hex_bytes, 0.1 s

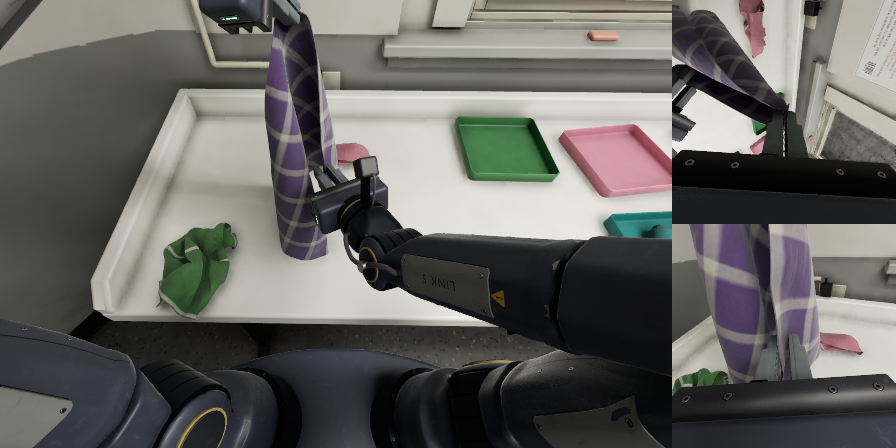R -19 403 376, -41 26 88, 91 0 42, 10. L -55 167 412, 31 71 63, 7 -68 73, 2. Base. Head 0 56. Camera 681, 0 83 56, 100 0 0

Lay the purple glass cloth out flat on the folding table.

800800800800800800E7F800800800800800800FFF800800800800800
